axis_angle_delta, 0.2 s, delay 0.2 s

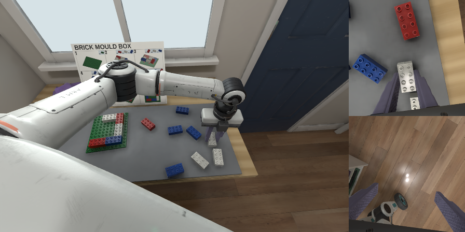R 271 -500 121, 0 0 -100, -71 -71 0, 128. L 464 -13 26, 0 0 -100, 33 -94 0, 31. Base. Head 22 51. Camera 141 29 530, 58 24 -78, 38 -93 0

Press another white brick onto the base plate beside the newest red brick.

right position: 0.0 0.0 0.0
left position: 0.0 0.0 1.2; gripper: 0.0
base: 0.0 0.0 0.0
head: -0.1 0.0
